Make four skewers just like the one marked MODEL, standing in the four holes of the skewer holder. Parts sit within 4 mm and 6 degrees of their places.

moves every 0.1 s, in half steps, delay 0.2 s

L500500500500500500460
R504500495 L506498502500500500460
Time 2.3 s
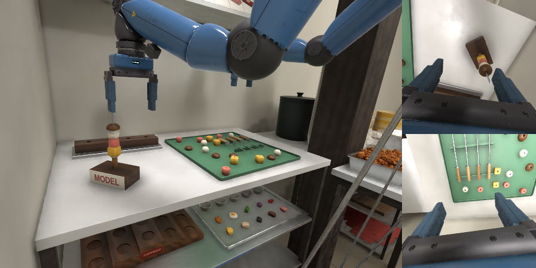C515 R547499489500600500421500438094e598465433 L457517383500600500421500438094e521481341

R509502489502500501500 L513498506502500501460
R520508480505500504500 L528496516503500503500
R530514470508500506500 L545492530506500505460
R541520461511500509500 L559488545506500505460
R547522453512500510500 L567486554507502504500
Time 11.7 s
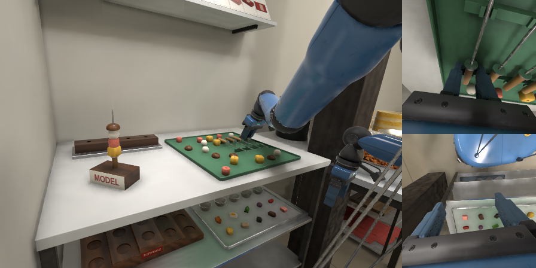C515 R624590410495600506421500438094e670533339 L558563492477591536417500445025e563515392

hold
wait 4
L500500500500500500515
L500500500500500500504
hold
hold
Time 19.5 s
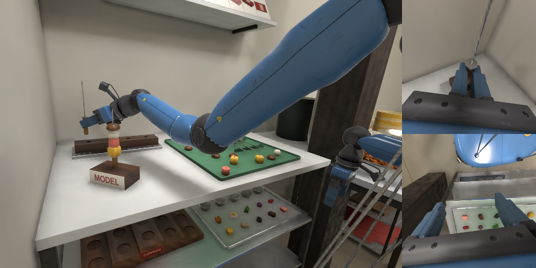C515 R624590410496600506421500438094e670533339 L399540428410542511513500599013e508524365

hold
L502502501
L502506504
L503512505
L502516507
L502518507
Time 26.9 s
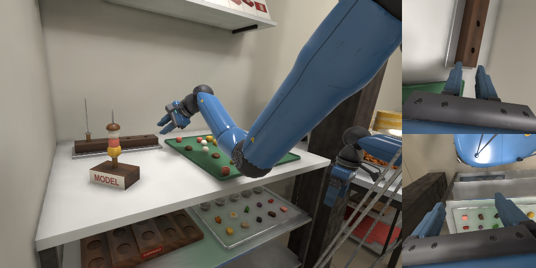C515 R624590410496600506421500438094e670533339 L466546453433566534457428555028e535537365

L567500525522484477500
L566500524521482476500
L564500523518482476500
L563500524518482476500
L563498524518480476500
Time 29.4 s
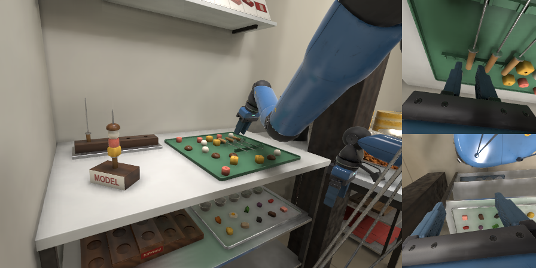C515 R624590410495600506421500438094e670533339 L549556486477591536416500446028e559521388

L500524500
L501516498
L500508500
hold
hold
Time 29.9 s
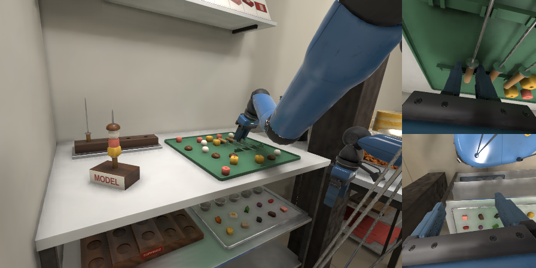C515 R624590410495600506421500438094e670533339 L549562486477591535416500446028e558523387

hold
L500498497500500500472
L500498494
L501500496
hold
L500500500
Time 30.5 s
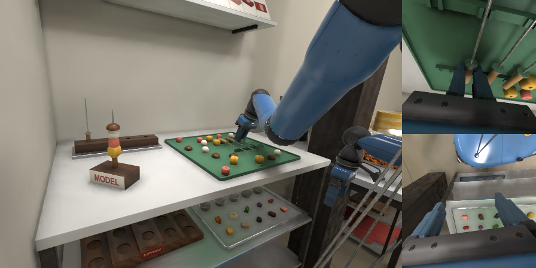C515 R624590410495600506421500438094e670533339 L549562485477591535416500446013e558523386

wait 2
L500494500
L500486500
L499474502
L497464500
L494450498499502502500
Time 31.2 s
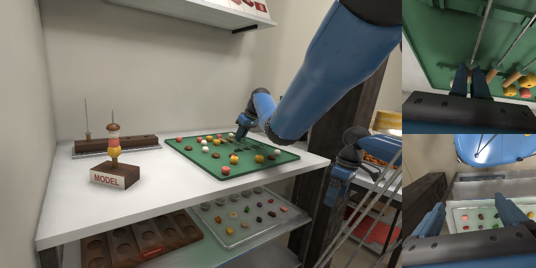C515 R624590410495600506421500438094e670533339 L549559485477591536416500446013e558523386

L488442493499506504500
L468450489498514512500
L449470483497522519500
L437486481496524520500
L437494478495526522500
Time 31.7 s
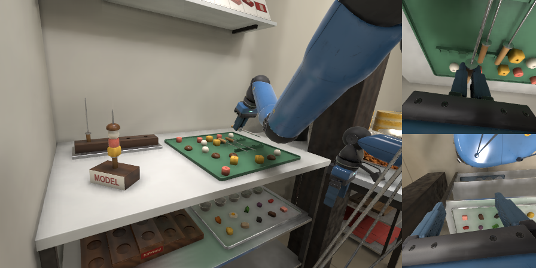C515 R624590410495600506421500438094e670533339 L542547483473589537411492455013e556523386

L437492478493526523500
L440492478493524523500
L439492480493524523500
L439494480492524525500
L439492480489524525500
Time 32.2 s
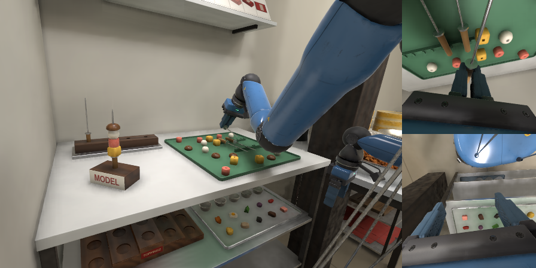C515 R624590410495600506421500438094e670533339 L525545477464585540407471478013e551528381

L439492480489522525500
L439492480489522525500
L443492478488522524500
L440494478486520522500
L439494480486520522500
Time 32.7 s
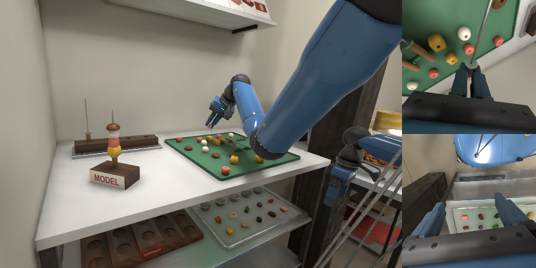C515 R624590410495600506421500438094e670533339 L508543471454579540414449503013e546531377

L439494480485520524500
L440492481484520526500
L442490482484520526500
L440488481484518523500
L441488480484518523500
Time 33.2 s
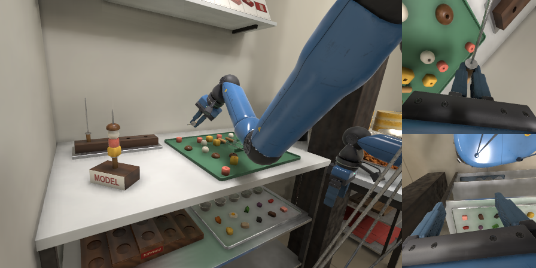C515 R624590410495600506421500438094e670533339 L492541466444574538431433527013e541533374

L441490480481518523500
L441492480479516524500
L444492479479516524500
L444494479478516523500
L443494481478514520500
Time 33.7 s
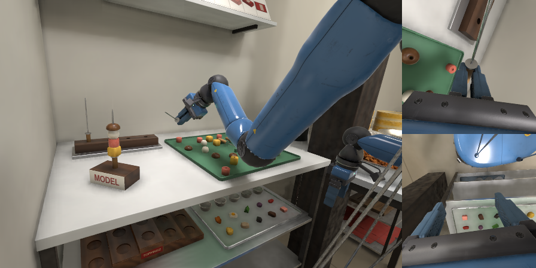C515 R624590410495600506421500438094e670533339 L475539460435567535453428551013e537534371

L443494481478514520500
L444494479476514522500
L446494478476514522500
L447494479475512521500
L446492481473512519500
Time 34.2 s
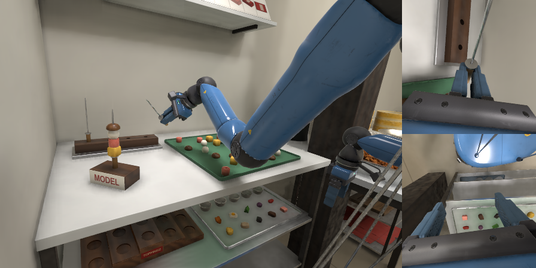C515 R624590410495600506421500438094e670533339 L460537454427561530475435571013e533534370

L447488482473512519500
L446490481475510518500
L446492481475510518500
L446492481472510518500
L447492479470510517500
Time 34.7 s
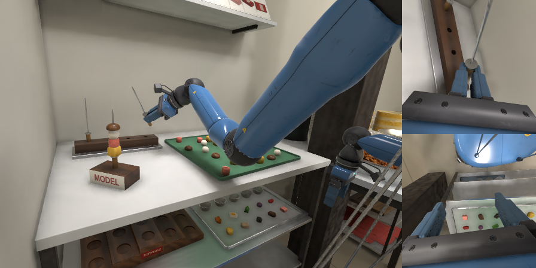C515 R624590410495600506421500438094e670533339 L445535449420554524494453588013e528532370

L447490479470510517500
L447490479470508517500
L447492479472508515500
L446496478470508514500
L444506479470506514500
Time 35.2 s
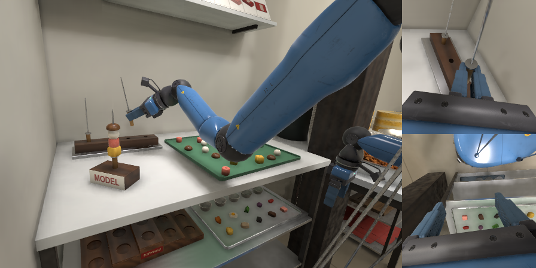C515 R624590410495600506421500438094e670533339 L430533443414547516508480598013e522530370

L446518481474504512500
L456530487484504507500
L470536493
L480534496499500502500
L485530496
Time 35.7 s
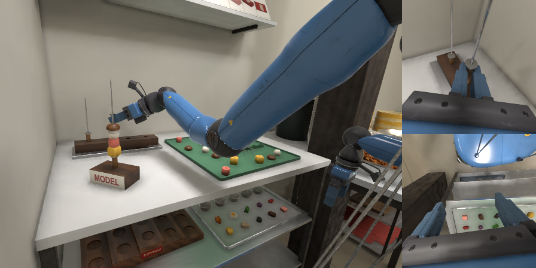C515 R624590410495600506421500438094e670533339 L417539439410543511512500599013e517527369

L490522497
L494514498
hold
L498502499
L500500500
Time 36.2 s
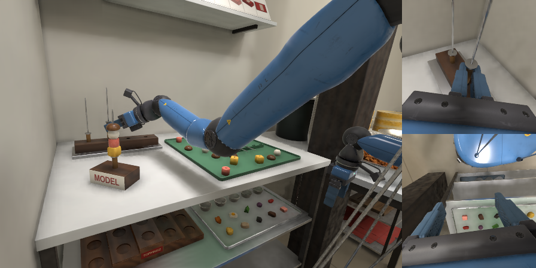C515 R624590410495600506421500438094e670533339 L414544438410542511512500599013e516527369

hold
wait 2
L500504500
L500506500
L502508501
L500508503
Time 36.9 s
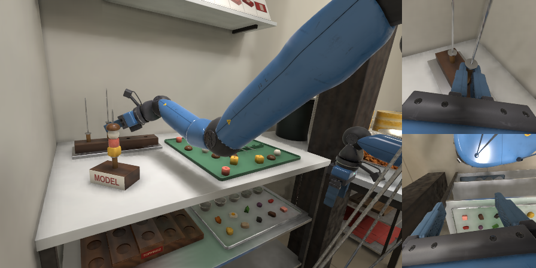C515 R624590410495600506421500438094e670533339 L414545438410543511512500599013e516527369

hold
L500500500
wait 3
L500502500
L500504500
L500504500
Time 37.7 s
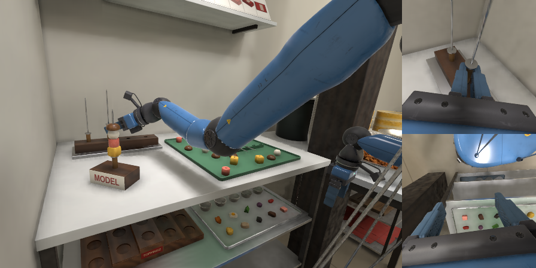C515 R624590410495600506421500438094e670533339 L414546439410542511512500599013e516527369

L500506500
L500506500
hold
L501500498
hold
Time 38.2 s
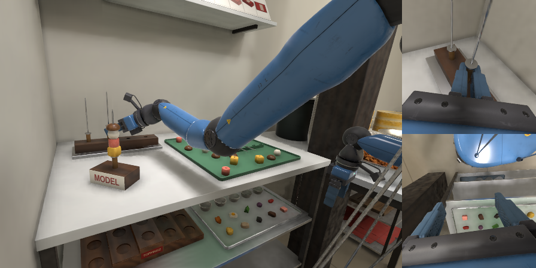C515 R624590410495600506421500438094e670533339 L414548439410543511512500599013e516527369

hold
L500502500
L500504500
L500508500
L500510500
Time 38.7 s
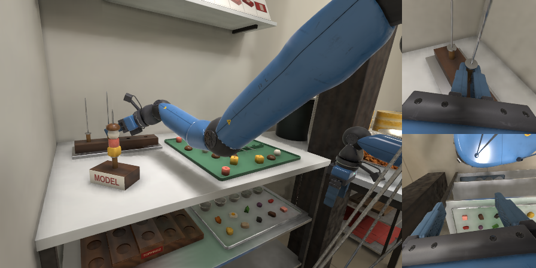C515 R624590410495600506421500438094e670533339 L414548439410543511512500599013e516527369

L498512499
L498512499
L500508500
L500506500
hold
